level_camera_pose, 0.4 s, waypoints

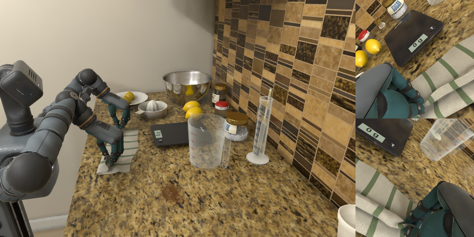R -207 452 691, 0 100 0, 100 0 4, 0, tips 15 30 124, 20 44 124, 4 44 124, -12 47 122, -27 49 110. L -227 452 915, 0 100 -1, -100 0 -4, 0, tips 14 -36 126, 20 -48 125, 4 -46 125, -12 -47 122, -28 -49 110. Camera 484, 0 42 91, 100 0 0
R448613423500600500600500504000t500500500i500500500m500500500r500500500l500500500 L443613479500600499400500496000t500500500i500500500m500500500r500500500l500500500

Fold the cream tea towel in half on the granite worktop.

R448613423500600500600500504022t500498500i501522502m500521501r500517499l499517500 L443613479500600500400500496024t500509498i501481501m500481500r501483499l500482500
